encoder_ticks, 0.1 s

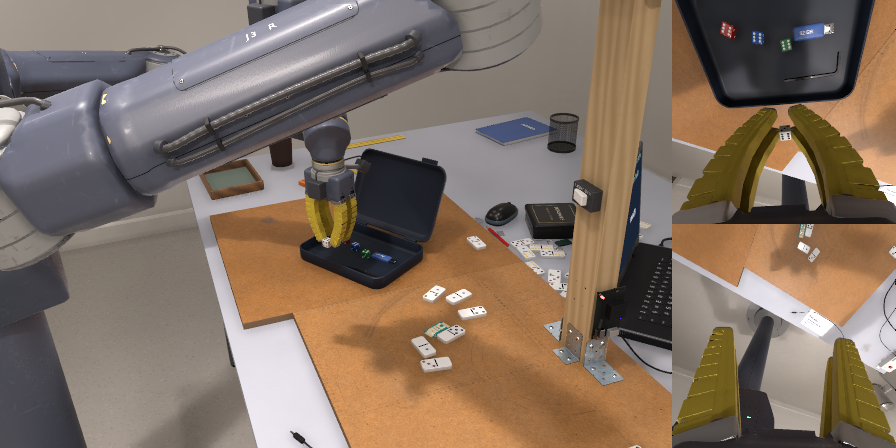R joints 110 35 -82 122 -106 119 -134, 429 -124 1226, 0 0 -100, 6 -100 0, 110. L joints 78 23 -99 78 -124 88 -138, 657 127 842, -1 0 -100, 21 -98 0, 13. Camera -47 -860 1503, 52 72 -46, 79 -61 -6
3300,2443,1110,3435,837,3407,524,110,2932,2313,919,2931,638,3051,482,13

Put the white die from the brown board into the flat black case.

3300,2443,1110,3435,838,3407,523,110,2923,2328,913,2871,661,3024,402,8
